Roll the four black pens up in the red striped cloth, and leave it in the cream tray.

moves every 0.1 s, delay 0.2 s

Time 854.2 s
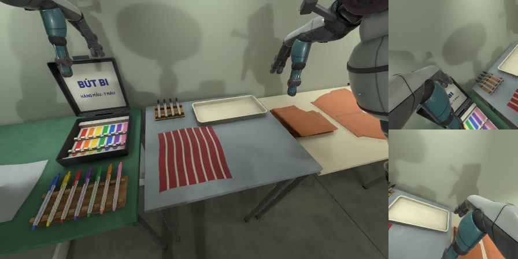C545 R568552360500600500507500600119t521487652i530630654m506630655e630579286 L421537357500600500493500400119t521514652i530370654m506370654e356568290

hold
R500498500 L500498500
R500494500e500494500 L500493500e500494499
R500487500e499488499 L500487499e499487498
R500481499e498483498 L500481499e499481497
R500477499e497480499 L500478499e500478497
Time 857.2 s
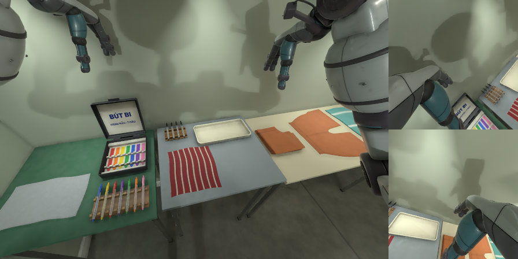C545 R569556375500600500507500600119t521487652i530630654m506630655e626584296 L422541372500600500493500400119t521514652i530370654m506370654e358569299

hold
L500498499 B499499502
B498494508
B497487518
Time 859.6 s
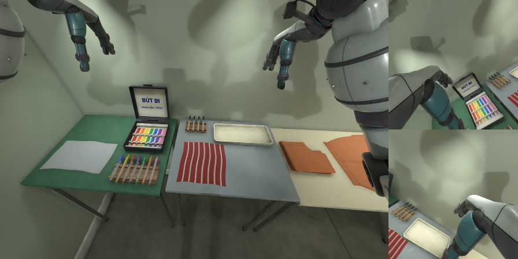C545 R567557377500600500503500600119t521488652i530627654m506628654e628581296 L422541372500600500493500400119t521514652i530370654m506370654e358569299

R471523512500484501500t500511500i500495498m500489500e509491496
R470525513500483501500t500511500i500497498m500489500
R470526514501483501500t500511500i500496499m500489500
R470526515501483501500t500511500i500493500m500489500
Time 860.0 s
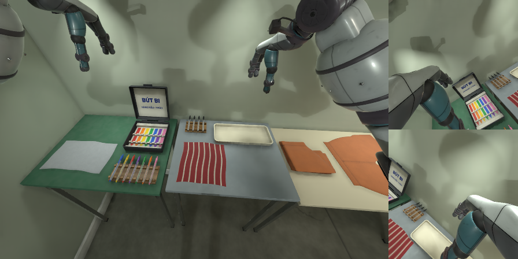C545 R556566381501600499482501598094t522502653i530616655m506615654e630578295 L422540372500600500493500400119t521514652i530370654m506370654e358569299

R471527515500483501500t500511500i500490500m500488500
R471527515500483501500t500511500i500489500m500488500
R471527515501483501500t500510500i500489500m500489500
R470528514501483501500t500509500i500489500m500489500
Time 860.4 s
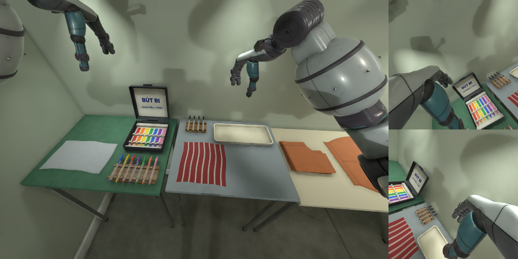C545 R543576387501600499458501591069t521514653i530606655m506601655e624583298 L422540372500600500493500400119t521514652i530370654m506370654e358569299

R470528514500483501500t500509500i500489500m500489500
R471530513500483500500t500508500i500489500m500489500
R471530514501483500500t500509500i500489500m500489500
R470529514501483501500t500509500i500489500m500489500
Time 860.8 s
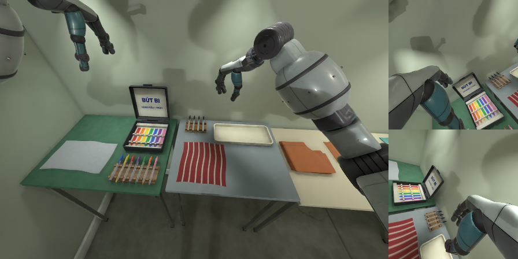C545 R531588393501600499437501578044t521525653i530592655m506587655e616589302 L422540372500600500493500400119t521514652i530370654m506370654e358569299

R470529513500483501500t500510500i500489500m500495500
R471530512500483500500t500510500i500494500m500495500
R473531512501483500500t500503500i500494500
R474532513501483501500t500504500i500496500
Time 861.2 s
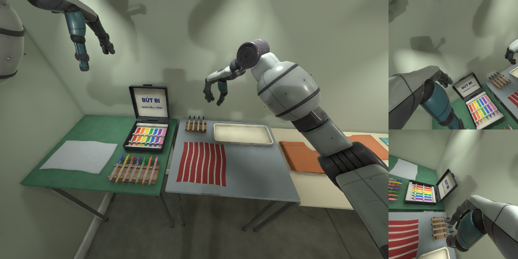C545 R519601398500600499420501560022t522536653i530580655m506578655e606592306 L422540372500600500493500400119t521514652i530370654m506370654e358569299

R474532514500484501500t500502499i500496499
R473533514500485500500t501509498i500494498m500497499
R473533515501486500500t499500500i500499500m500499500
R474533515501486500500t500499501i500501501m500501500
